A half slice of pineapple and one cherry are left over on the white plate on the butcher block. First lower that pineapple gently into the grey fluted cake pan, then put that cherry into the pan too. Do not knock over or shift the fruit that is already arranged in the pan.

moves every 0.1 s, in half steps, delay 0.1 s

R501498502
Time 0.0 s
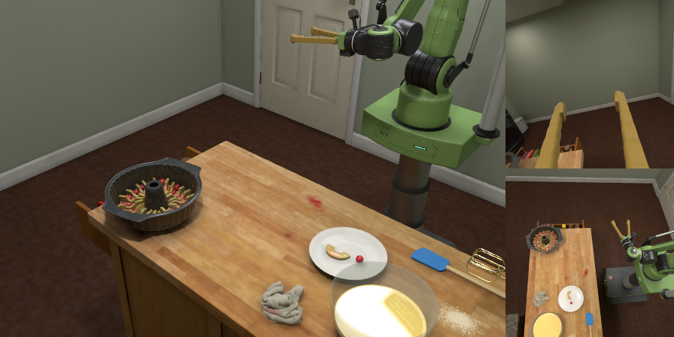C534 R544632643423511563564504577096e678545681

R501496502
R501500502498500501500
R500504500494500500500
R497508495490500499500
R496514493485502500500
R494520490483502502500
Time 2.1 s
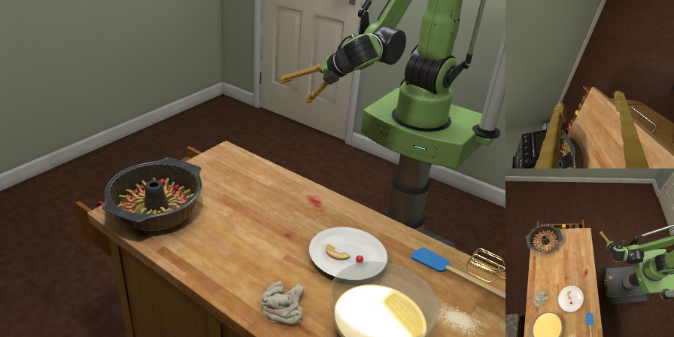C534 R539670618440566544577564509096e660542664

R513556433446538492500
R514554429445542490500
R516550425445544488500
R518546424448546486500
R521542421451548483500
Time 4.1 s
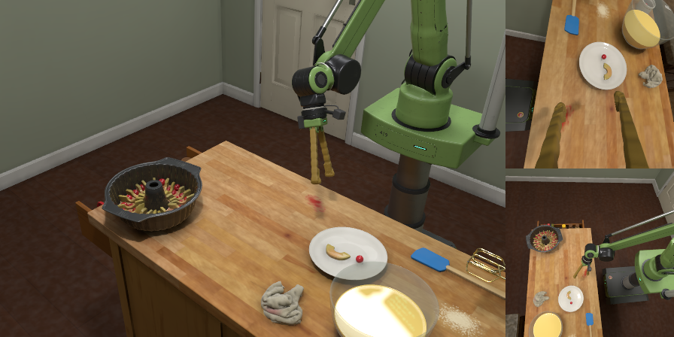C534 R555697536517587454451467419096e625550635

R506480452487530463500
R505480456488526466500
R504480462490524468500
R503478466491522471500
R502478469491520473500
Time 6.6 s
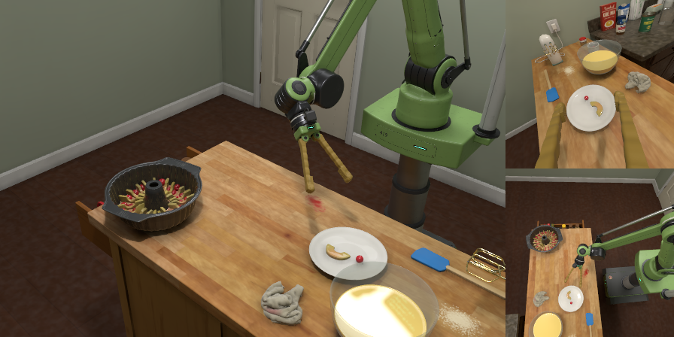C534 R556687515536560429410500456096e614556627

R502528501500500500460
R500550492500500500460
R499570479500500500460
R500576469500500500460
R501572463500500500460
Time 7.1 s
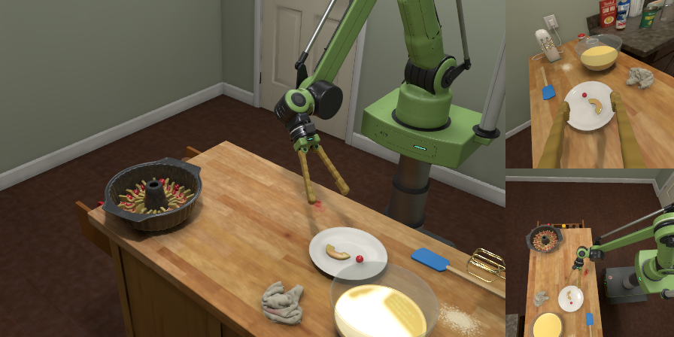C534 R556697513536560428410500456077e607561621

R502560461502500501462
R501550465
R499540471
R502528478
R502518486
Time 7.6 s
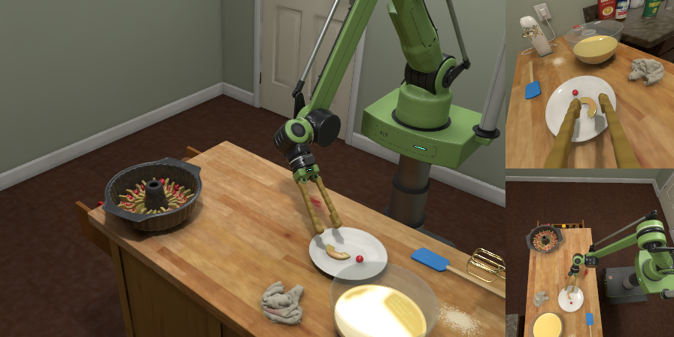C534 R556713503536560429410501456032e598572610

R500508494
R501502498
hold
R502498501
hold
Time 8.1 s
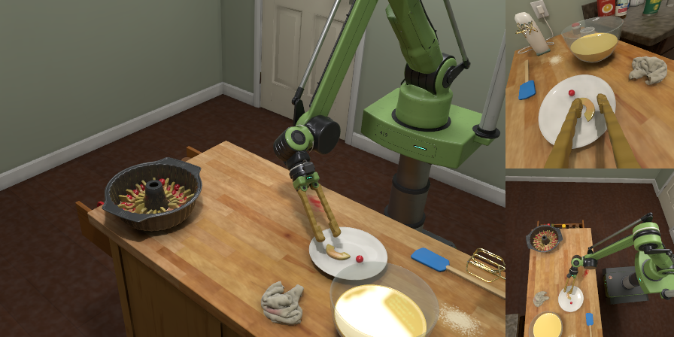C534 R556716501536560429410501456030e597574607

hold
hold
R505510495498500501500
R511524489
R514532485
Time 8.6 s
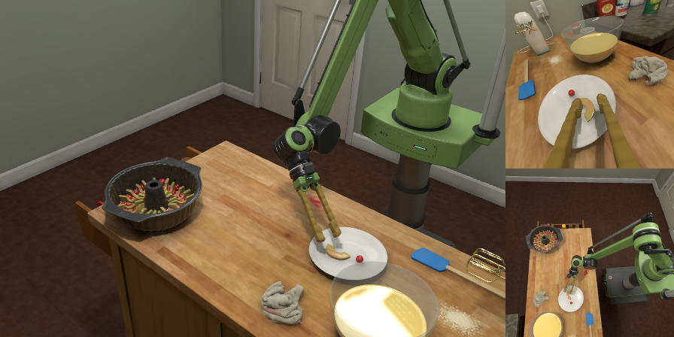C534 R556717500535560428410500456030e597574606

R511530489
R508524494
R505520497
R502516501
R501510502
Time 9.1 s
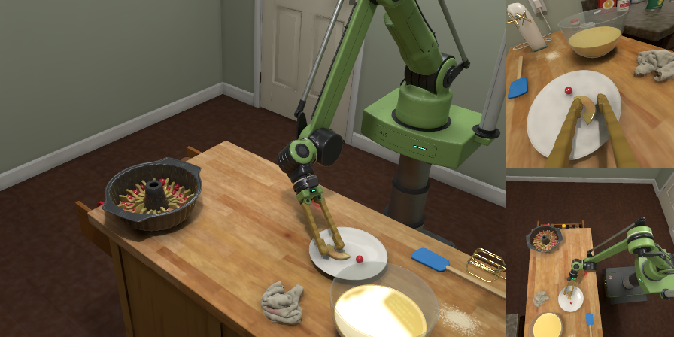C534 R559725497535560428410500456030e594580601

hold
hold
R502498501
R502496501
R501494502
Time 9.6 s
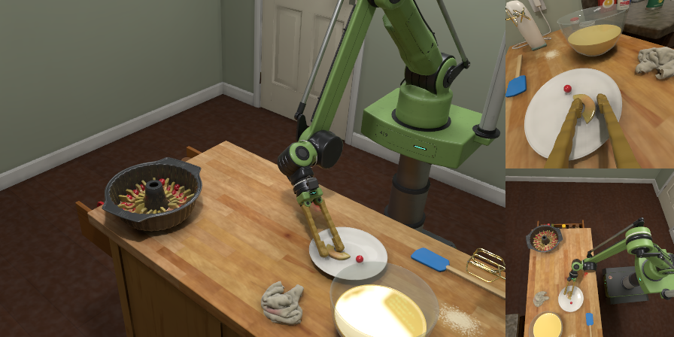C534 R559726497535560428410500456030e594580601

hold
hold
R500498500
hold
hold
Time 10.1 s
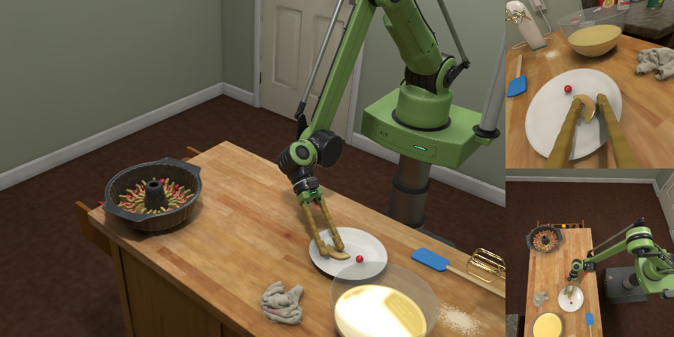C534 R559726497535560428410500456030e594580601

R502498501500500500489
hold
hold
hold
hold
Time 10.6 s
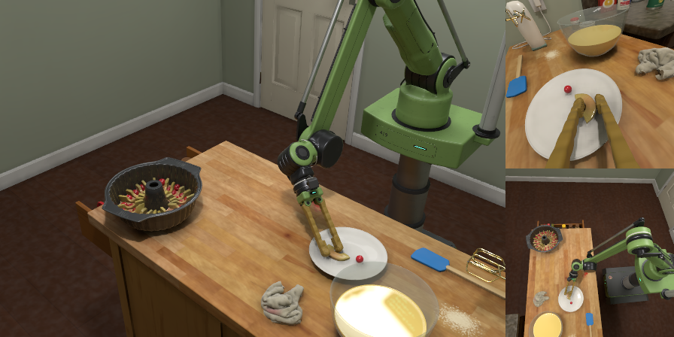C534 R559726497535560428410500456022e594580601

R501498502500500500497
hold
hold
hold
R498484501
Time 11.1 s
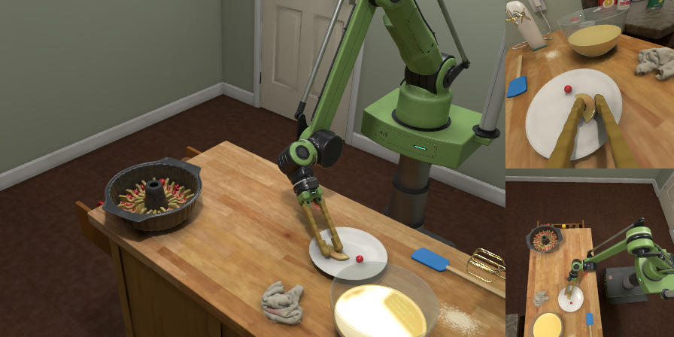C534 R559726497535560428410500456020e594580601

R495466503
R486444507
R472430511
R448426517499504502500
R426430522498508501500
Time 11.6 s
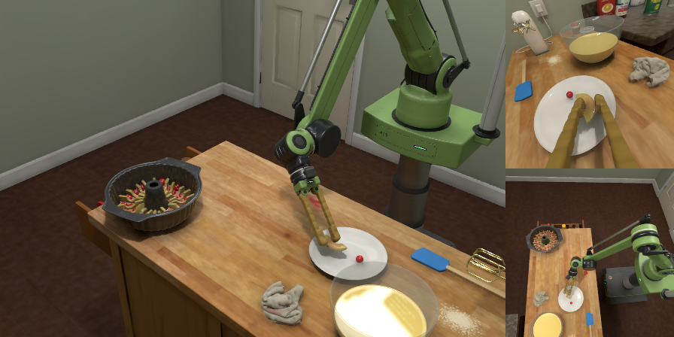C534 R555716499535560428410500456020e597574606

R410442528498510499500
R401456530500512500500
R397464531500514500500
R395470530500516500500
R393474530500516500500
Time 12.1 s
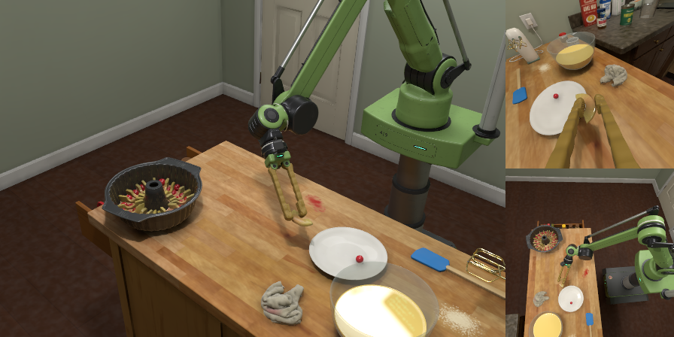C534 R529701506528561425406500465020e594571617

R394474532499516502500
R394476532499516502500
R394478532500518500500
R392482532502518501500
R392486534501518502500
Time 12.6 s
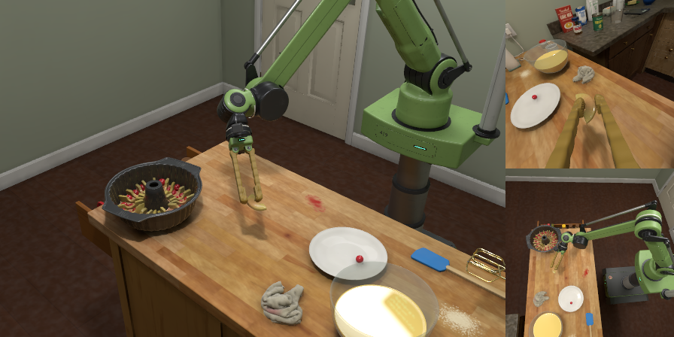C534 R504696513518561423403500477020e588573622

R392490534499518502500
R392492532499518502500
R390494531502518501500
R392496532502516501500
R392498534499516502500
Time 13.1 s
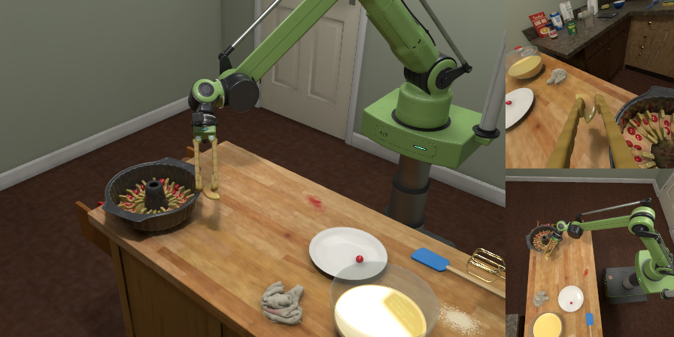C534 R475694522507562422400500492020e579579626

R392498534499516502500
R394498532499514502500
R392502532499512502500
R399502531499510502500
R409502530499508502500
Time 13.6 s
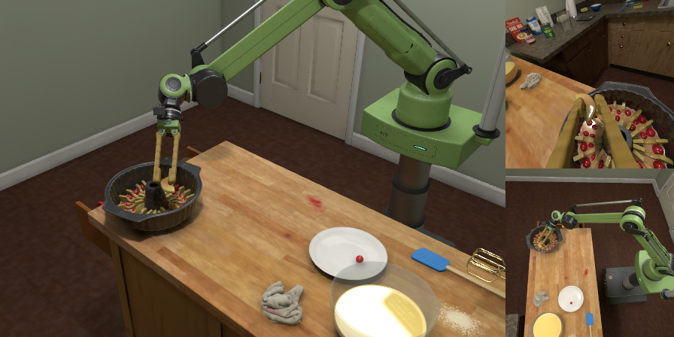C534 R446694530497562422400500504020e567590628

R421504525
R437506521
R453506514
R466504512
R482502506
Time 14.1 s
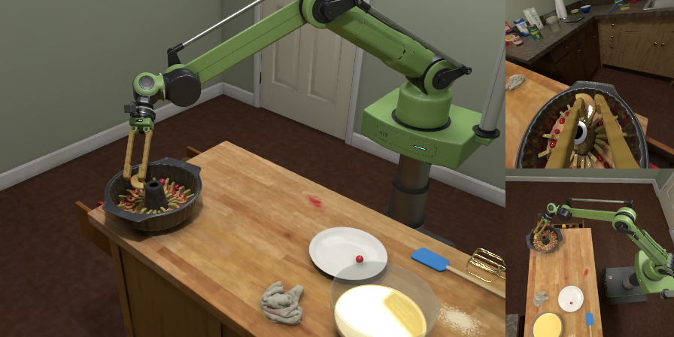C534 R426696536495562422400500507020e557603630

R493498504
R497498503
hold
hold
hold
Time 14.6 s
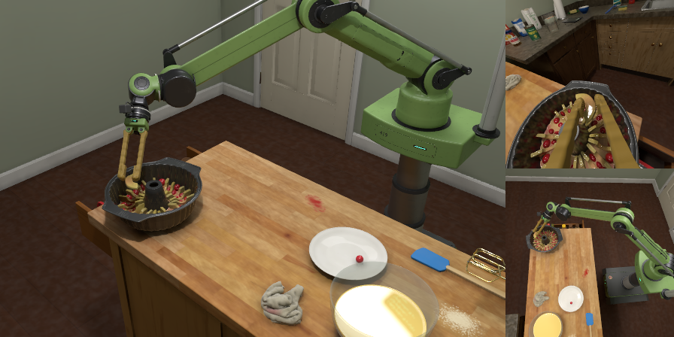C534 R423697537494562422400500507020e555606630

hold
hold
R497512497501502498500
R494528492502502494500
R493540488502504492500
R494542490502504492500
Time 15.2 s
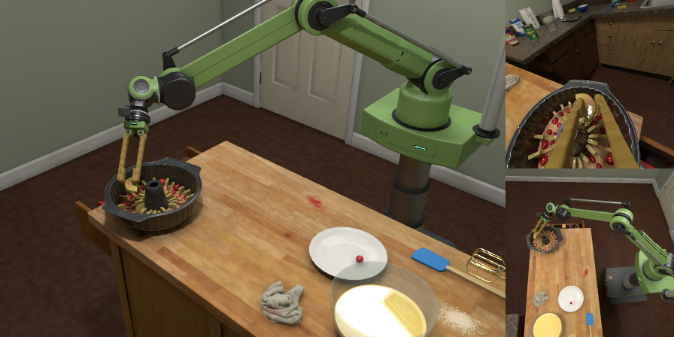C534 R423700536495563422400501508020e554608630

R496540493
R495538497499502498500
R499532498499502498500
R498528499
R498524499
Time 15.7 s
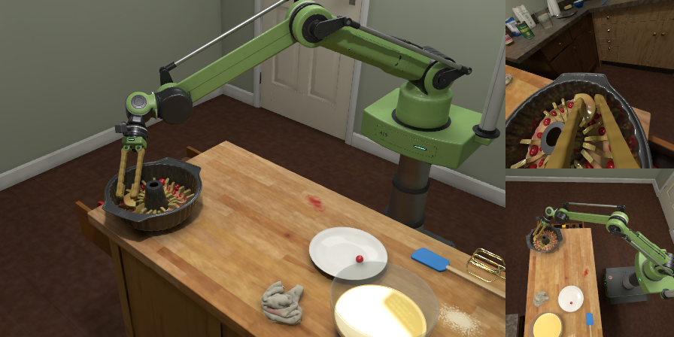C534 R421711533495563422401506511020e550616628

R499518502
R501512502
R501508502502500501507
hold
R502498501500500500500
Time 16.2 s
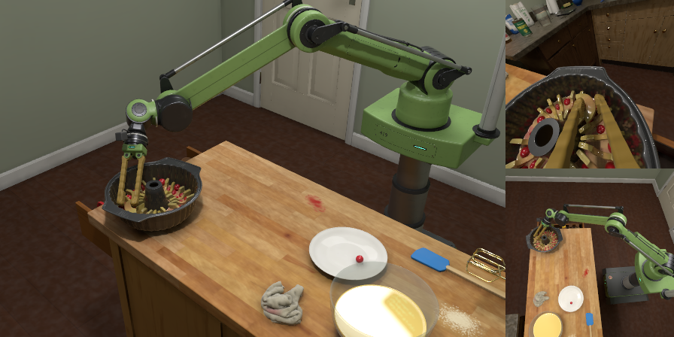C534 R421716533495563423401506511020e549619627

hold
hold
hold
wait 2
R499486502
R499470502
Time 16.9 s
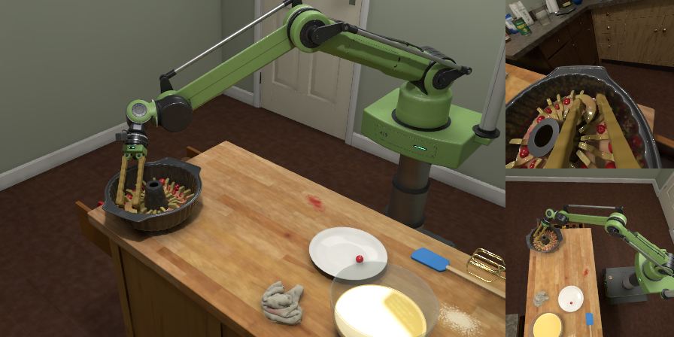C534 R421716533495563423401506511027e549619627

R501450502
R506436502
R519422497
R539418492
R570438485
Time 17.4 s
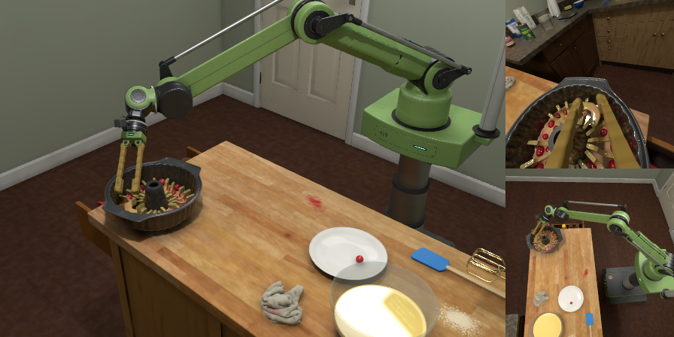C534 R423703533496564423401506511027e553611628

R592466479
R604486474
R609494473498498501500
R606496476
R610496475500498500507
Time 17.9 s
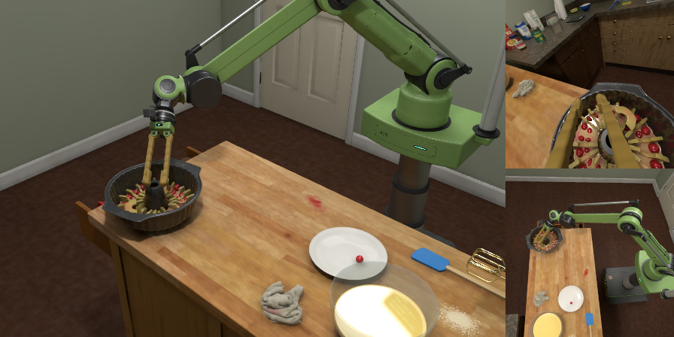C534 R445695527494563422401505511027e567590627

R608498475500500500500
R608498475
R608498475498498501500
R609500473
R608504475
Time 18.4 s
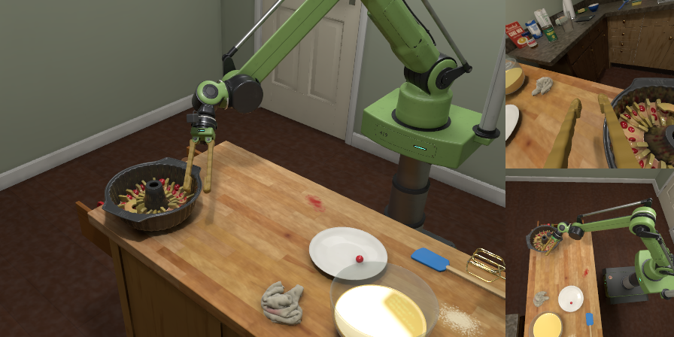C534 R477695519493561421401503511034e585574625

R608508475500500500500
R608508475499500502500
R606510476
R606510476498498501500
R608510475
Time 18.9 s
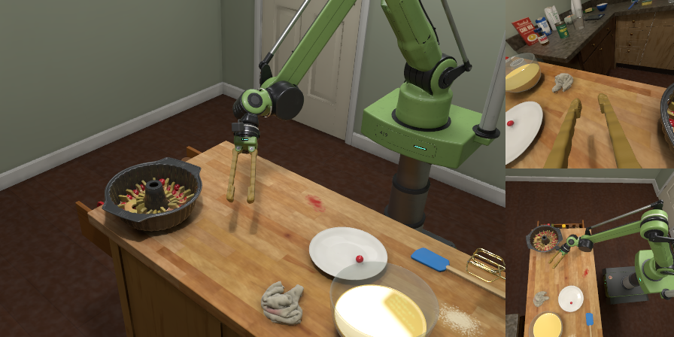C534 R502698513492561421401502511034e595568622

R608508475
R608508475499500502500
R606510474498500501500
R608510475
R608510475
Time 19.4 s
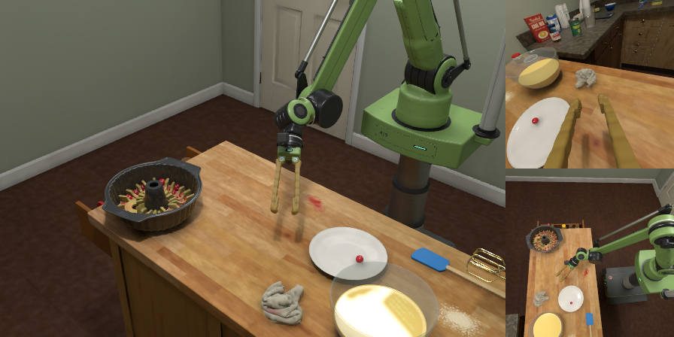C534 R530701506491559420401501512034e607563619

R608510477499498502500
R606514476
R604520476
R595528477498500499500
R584536481
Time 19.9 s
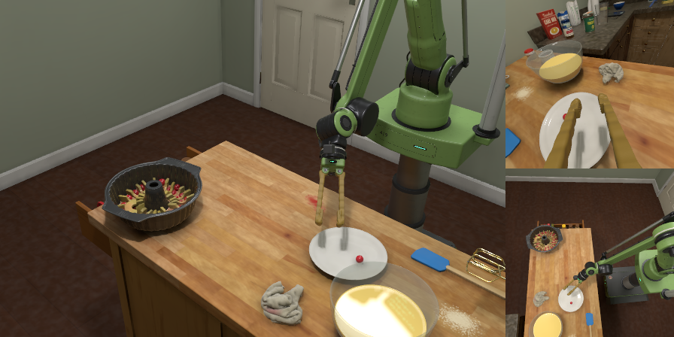C534 R558705499490559420401500511034e617561613

R564540484
R551540489
R537532493
R526522496
R517512498
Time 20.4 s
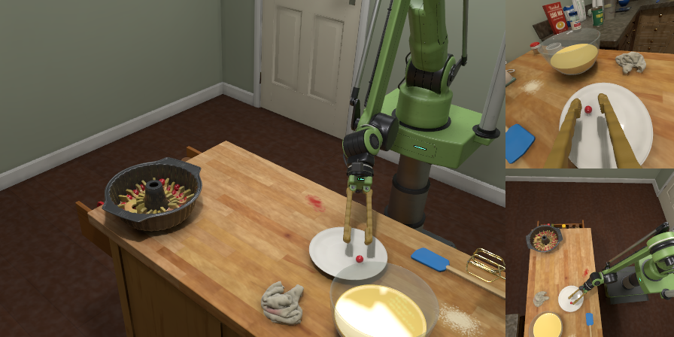C534 R573715494490558419401500512034e618565603

R508504500
R504500501
hold
hold
R502498501
hold
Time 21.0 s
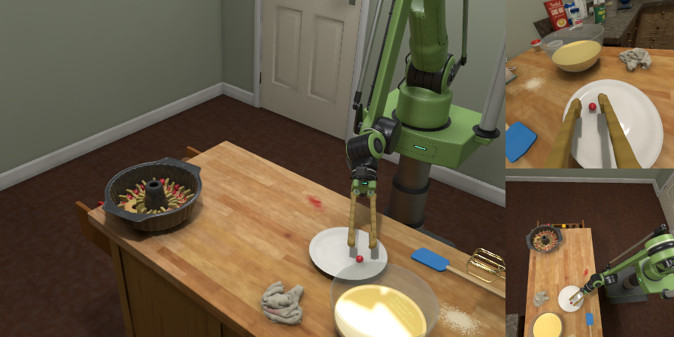C534 R576717494490558419401500512034e618567601

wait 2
R500510494
R497522487
R496528484
R499524489
R500522494
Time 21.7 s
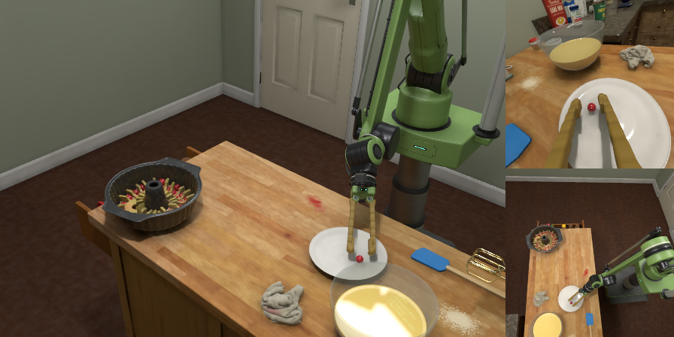C534 R575721492490558419401500512034e616570597

R501520496
R500514500
R502508501
hold
hold
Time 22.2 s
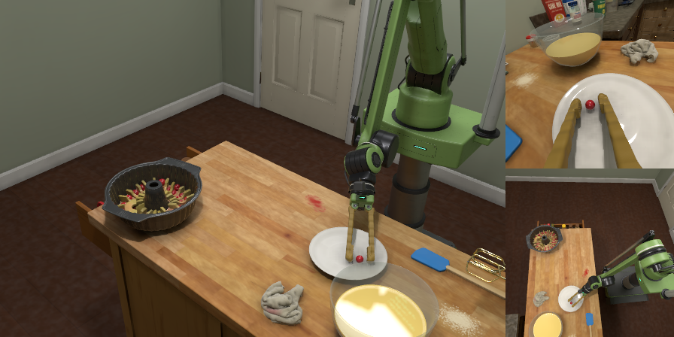C534 R575726490490558419401500512034e614574593

R502498501
R502496501
R502494501
hold
hold
hold
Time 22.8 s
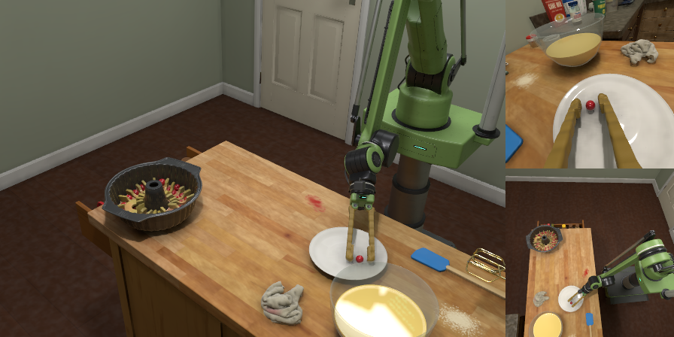C534 R575726490491558419401500511034e614574593

R501498502500500500482
hold
hold
hold
hold
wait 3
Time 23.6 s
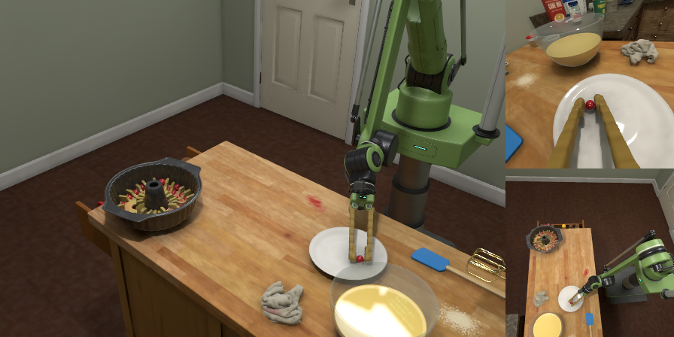C534 R575726490491558419401500512019e614573593

hold
hold
R499484502
R495468503
R487448509
R476436512
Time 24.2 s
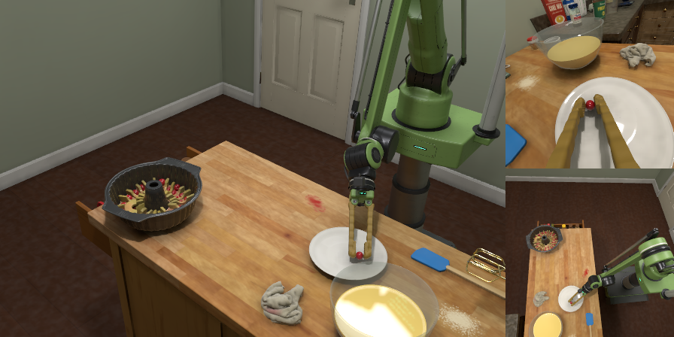C534 R573720491491559419401500511018e616569598

R455428523500498500500
R436430533502496501500
R419444539502496501500
R413458541502496501500
R403468545502496501500
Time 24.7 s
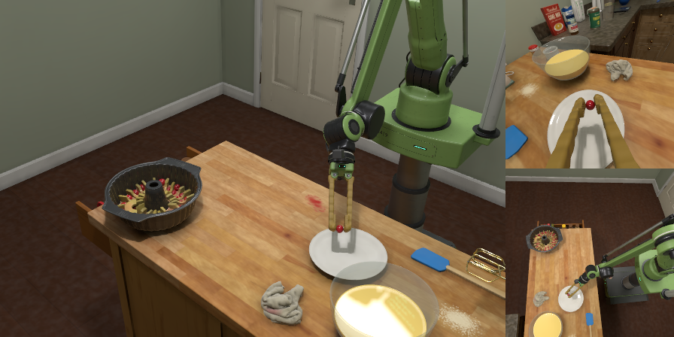C534 R559706498493560421400500509018e617561612

R403472545504494501500
R405474545506494502500
R405476545506494502500
R405478547506494502500
R405480545506494502500
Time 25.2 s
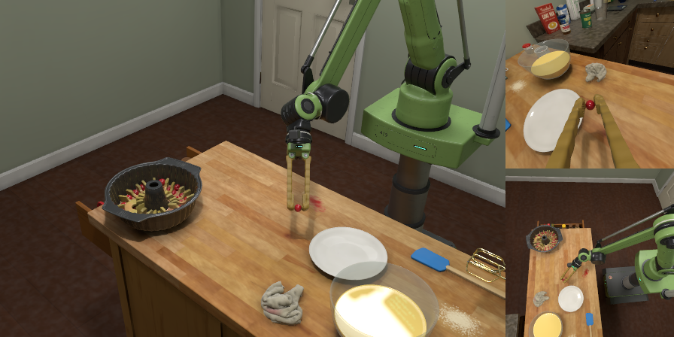C534 R533699510498564423400499502018e610560621

R405480545506492502500
R403482545506492502500
R403486547506492502500
R405490545506494502500
R403492547506494502500
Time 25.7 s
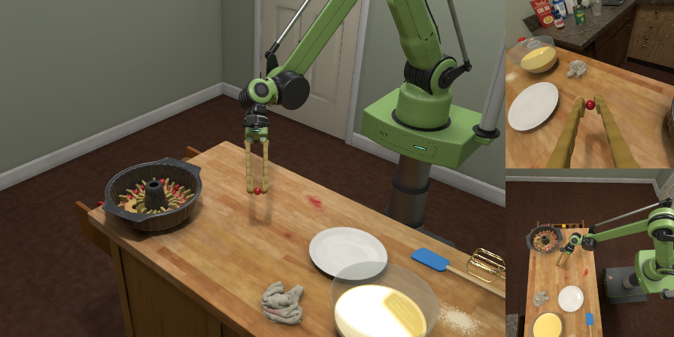C534 R508695522503568427400499494018e600563627

R403494547508492502500
R403496547508492502500
R403498547506494502500
R403498547506494502500
R403498547506494502500
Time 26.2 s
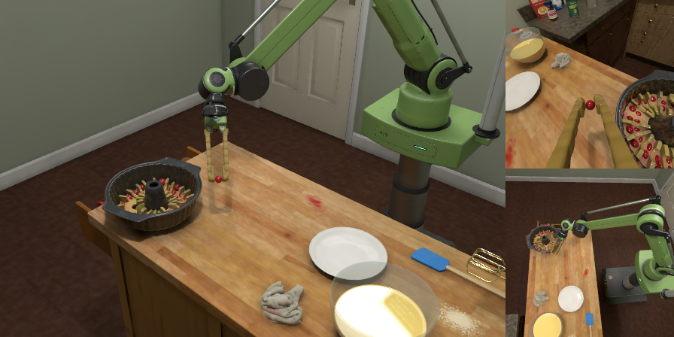C534 R482694534508572431401499488018e587571629

R403498547506494502500
R403500547504494501500
R403500547504496501500
R405502545504496501500
R410506543
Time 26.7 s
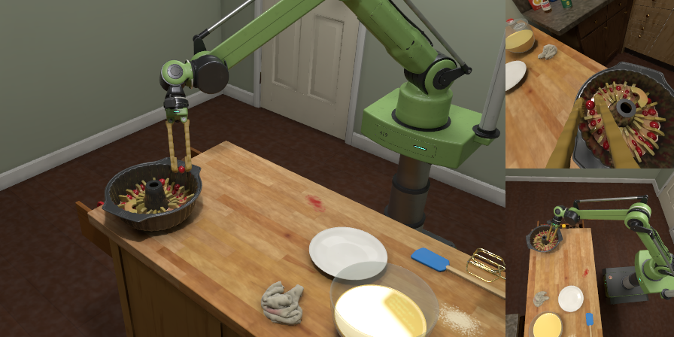C534 R454695547512576436402500481018e568586633

R417510540502498501500
R431510534
R445510527
R459510520
R471508515
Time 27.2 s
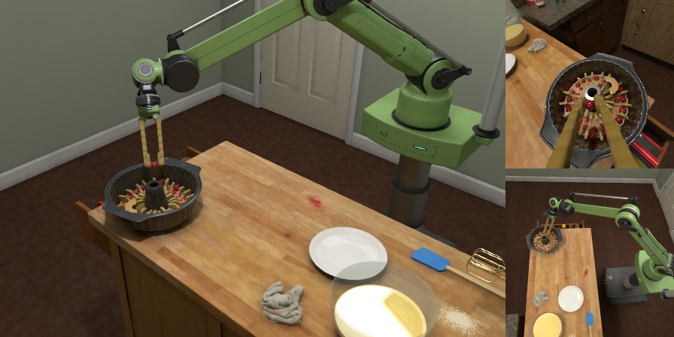C534 R437698555513576437402500480018e559598635

R483504510
R492502506499502502500
hold
hold
hold
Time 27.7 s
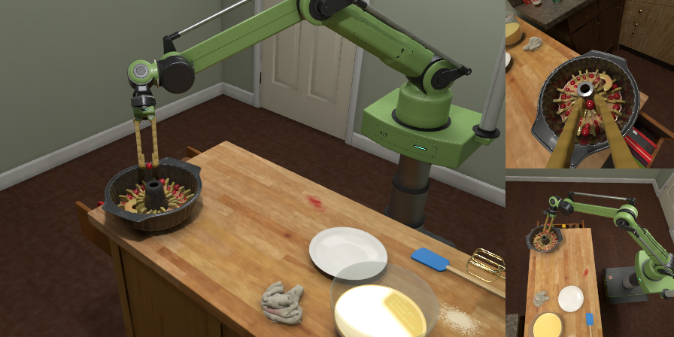C534 R434699556512576436402500481018e556602635

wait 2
R499516502
R500534500
R500546500
R502544501
R501540502
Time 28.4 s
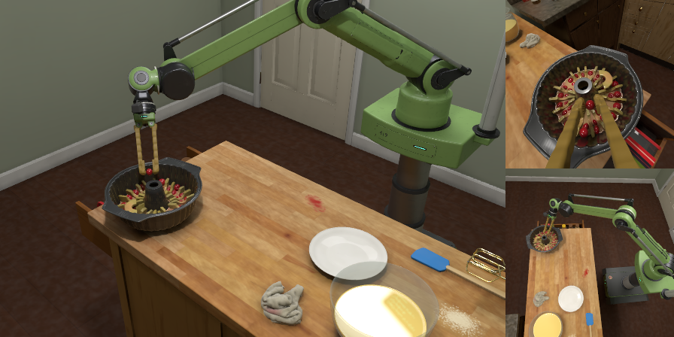C534 R434706556512576436402500481018e554604635

R499536502
R499530502
R499522502
R500516500
R502510501500500500507
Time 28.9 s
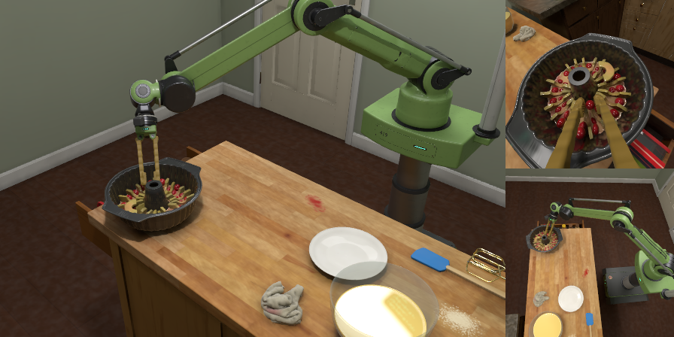C534 R433715556512576436402500481018e552609634

R501504502
hold
hold
hold
hold
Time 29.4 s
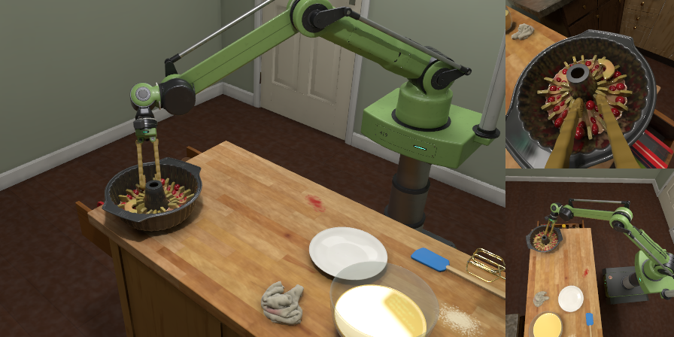C534 R433717556512576436402500481025e551610634

R502486501
R502470501
R501448502
R501430504500500500540
R498412514498500499540
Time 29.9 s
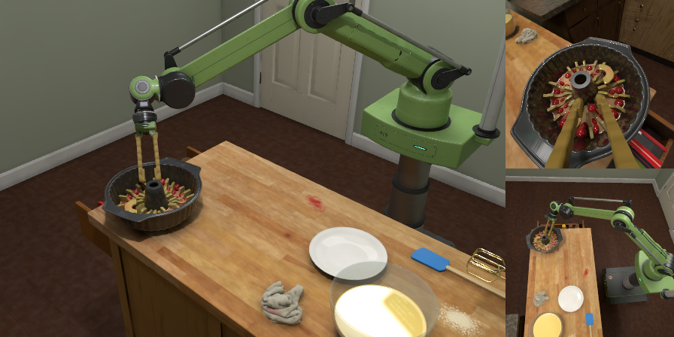C534 R433709556512576436402500481025e553607634

R496402530496500499540
R490412553486500498540
R488428567476500496540
R486444569474500495540
R488456561478500496540
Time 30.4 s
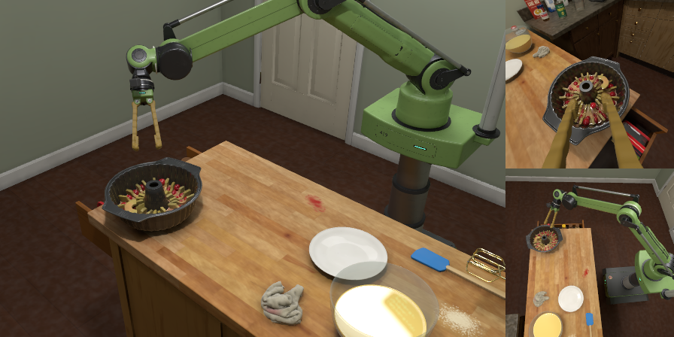C534 R431688567513569429402500481051e556599642

R492468547485498496540
R495478536490498497532
R497488518
hold
hold
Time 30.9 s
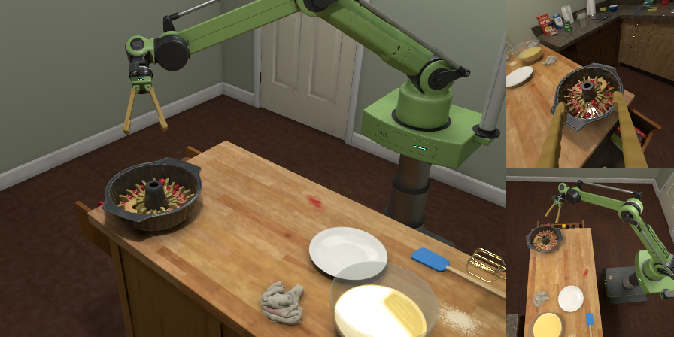C534 R430682576515561422402500480095e555599649

hold
hold
hold
R501498502
hold
